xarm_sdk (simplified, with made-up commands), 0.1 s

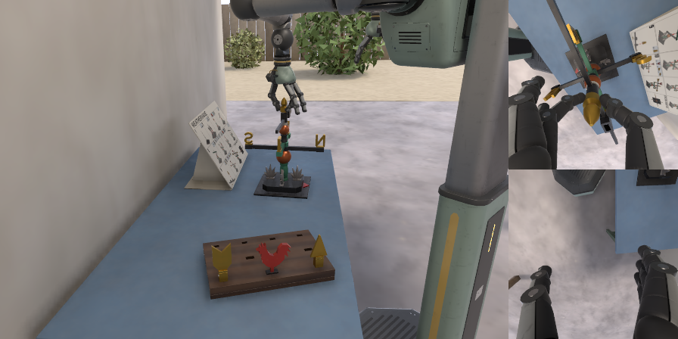R 459 -372 453, 0 0 -100, 76 65 0, 126, tips 0 -75 145, 23 74 147, 0 74 147, -23 74 147. L 533 84 316, -1 -1 -100, 98 18 -1, 20, tips 0 18 144, 23 -78 145, 0 -19 146, -23 -78 145. Base. Camera -440 1050 609, 71 -60 -36, -65 -76 -2
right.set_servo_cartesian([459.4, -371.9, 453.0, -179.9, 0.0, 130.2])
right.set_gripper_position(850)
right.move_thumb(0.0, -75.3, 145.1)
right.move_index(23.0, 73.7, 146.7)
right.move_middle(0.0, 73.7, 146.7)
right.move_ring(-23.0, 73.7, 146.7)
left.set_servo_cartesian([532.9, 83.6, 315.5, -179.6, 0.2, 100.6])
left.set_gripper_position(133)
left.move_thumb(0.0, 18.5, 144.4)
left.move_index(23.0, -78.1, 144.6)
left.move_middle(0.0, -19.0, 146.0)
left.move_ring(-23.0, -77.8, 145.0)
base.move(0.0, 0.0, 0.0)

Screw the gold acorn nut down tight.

right.move_middle(0.0, 73.6, 146.8)
right.move_ring(-23.0, 73.6, 146.8)
left.set_servo_cartesian([532.4, 82.2, 315.7, -180.0, 0.4, 80.6])
left.set_gripper_position(23)
left.move_thumb(0.0, 11.6, 142.5)
left.move_index(23.0, -78.2, 144.5)
left.move_middle(0.0, -8.0, 142.5)
left.move_ring(-23.0, -78.0, 144.8)
base.move(0.1, -0.1, 0.0)
